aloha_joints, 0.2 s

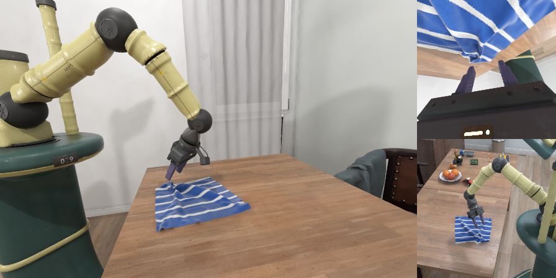R joints -25 57 15 94 5 59 24, 374 293 91, -55 -5 -83, 14 -99 -3, 52. Torso joints 680. Camera 847 -144 339, -57 80 -21, 82 57 -5
[-0.435, 0.994, 0.261, 1.639, 0.087, 1.036, 0.424, 0.48, 0.680]

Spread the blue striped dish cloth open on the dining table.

[-0.483, 0.952, 0.241, 1.675, 0.011, 0.977, 0.402, 0.48, 0.680]
